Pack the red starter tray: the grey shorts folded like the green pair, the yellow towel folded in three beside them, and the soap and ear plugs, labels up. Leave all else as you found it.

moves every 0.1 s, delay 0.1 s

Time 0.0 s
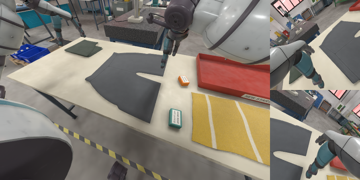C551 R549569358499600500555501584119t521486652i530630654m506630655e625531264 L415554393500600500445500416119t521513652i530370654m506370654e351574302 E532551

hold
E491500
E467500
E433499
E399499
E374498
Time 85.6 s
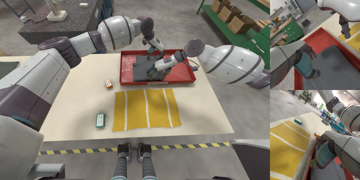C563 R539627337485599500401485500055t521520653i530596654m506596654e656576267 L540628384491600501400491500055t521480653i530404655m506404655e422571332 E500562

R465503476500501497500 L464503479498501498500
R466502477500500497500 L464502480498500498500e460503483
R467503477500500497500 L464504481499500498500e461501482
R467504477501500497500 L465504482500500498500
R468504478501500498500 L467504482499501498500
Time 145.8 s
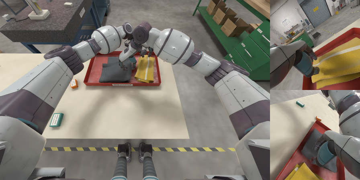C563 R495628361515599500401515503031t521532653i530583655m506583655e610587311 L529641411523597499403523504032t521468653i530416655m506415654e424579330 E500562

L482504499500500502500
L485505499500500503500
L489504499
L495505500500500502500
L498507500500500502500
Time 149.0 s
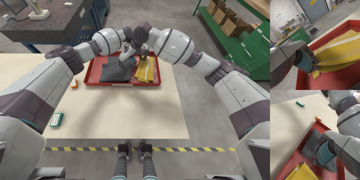C563 R495628361515599500401515503031t521532653i530583655m506583655e610587311 L525650410514599500401514504001t521458654i530436655m505436655e424579330 E500562

Lt502477493i499512495m501505497
hold
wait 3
L500498500
L500496500
L500493500
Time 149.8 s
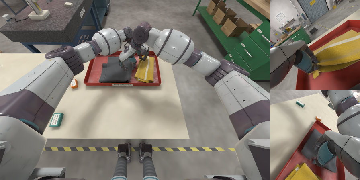C563 R495628361515599500401515503031t521532653i530583655m506583655e610587311 L525650410514599500401514504000t521456654i530436655m506437655e424579330 E500562

L500491499
L500489499
L500489499
L500490499e496492502
L500491499
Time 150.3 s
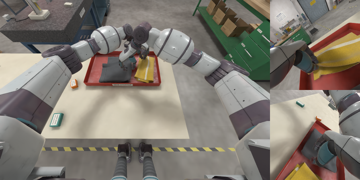C563 R495628361515599500401515503031t521532653i530583655m506583655e610587311 L525645410514599500401514504000t521456654i530436655m506437654e423577330 E500562

L500492500
L500494500
L500496500
hold
hold
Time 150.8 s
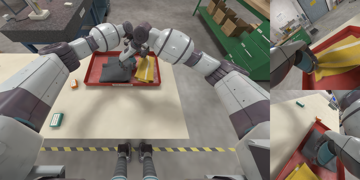C563 R495628361515599500401515503031t521532653i530583655m506583655e610587311 L525641410514599500401514504000t521456654i530436655m506437654e421575331 E500562

hold
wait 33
L499497499500500499500
L498495498500500497500
L497492498500500495500
L497491498499500495500
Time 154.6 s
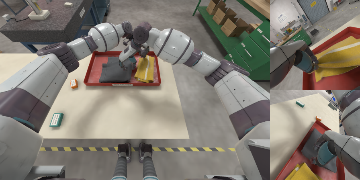C563 R495628361515599500401515503031t521532653i530583655m506583655e610587311 L525640409516599500401516504000t521456654i530436655m506437654e420575330 E500562

L496490498499500495500
L495491498500500494500
L493493498500500494500
L493494498500500494500
L492494499500500495500
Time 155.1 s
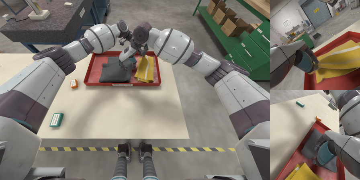C563 R495628361515599500401515503031t521532653i530583655m506583655e610587311 L523635408526597499403526503000t521455654i530436655m506437654e415578328 E500562

L491495499499500495500
L491496500499500495500
L493499500500500496500
L496499500500500497500
hold
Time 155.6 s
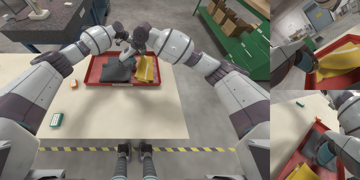C563 R496628361515599500401515503031t521532653i530583655m506583655e610587311 L519633408533594499406534503000t521455654i530436655m506437654e411581325 E500562

hold
hold
hold
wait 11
L499503500e499498501
L499505500500500499500
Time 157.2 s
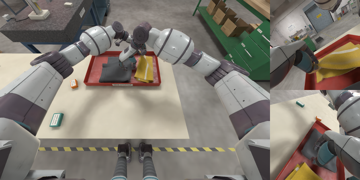C563 R495628361515599500401515503031t521532653i530583655m506583655e610587311 L519633408534594499406534503000t520455654i530436655m506437654e410581325 E500562

L498508501500500498500
L498509501
L497511501500500498500
L497512501
L497513501500500498500
